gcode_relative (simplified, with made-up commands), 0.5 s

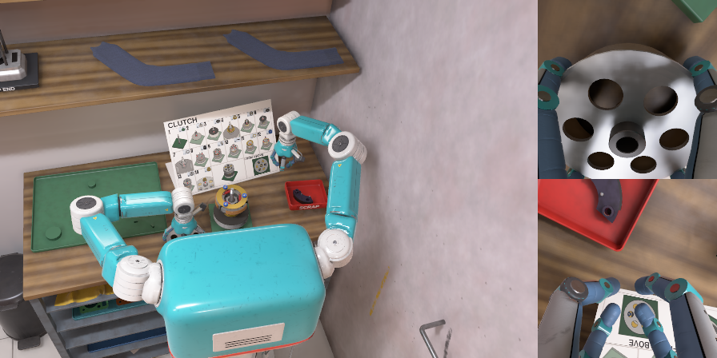R 576 -269 127, 0 1 -100, 34 94 1, 24, tips 0 -19 123, 19 0 123, 0 19 123, -19 0 123. L 361 125 30, -1 0 -100, -16 -99 0, 126, tips 0 71 123, 70 0 122, 0 -68 123, -68 0 123. Base. Camera -672 176 1555, 63 -20 -75, -21 -97 9

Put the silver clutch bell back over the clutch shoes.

T1 G91 G1 X0.1 Y0.0 Z0.4 A0.0 B0.0 C0.0 S24.6
T2 G91 G1 X0.0 Y0.0 Z20.6 A0.0 B0.0 C0.0 S110.7
T2 M100 (index) -0.5 1.0 -0.7
T2 M100 (middle) 1.0 -0.1 0.1
T2 M100 (ring) 0.4 1.0 0.0
